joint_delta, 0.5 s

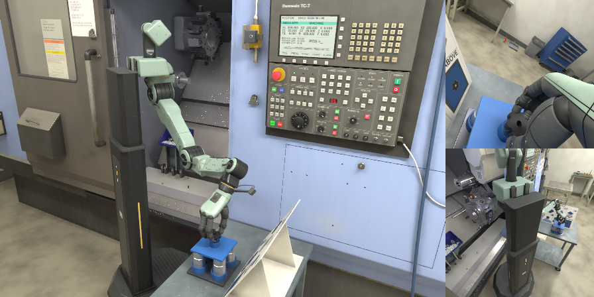R joints 87 46 61 -38 -100 74, -6 -697 944, -1 0 -100, -98 -17 1, 37, tips 18 26 149, 32 83 150, 8 82 149, -14 52 68. Torso joints 644. Base. Camera -581 -1638 1688, 51 79 -34, 85 -53 2

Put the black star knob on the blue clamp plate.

R499503495503502500502t500500500i500501500m500501500r500500499 B500500500
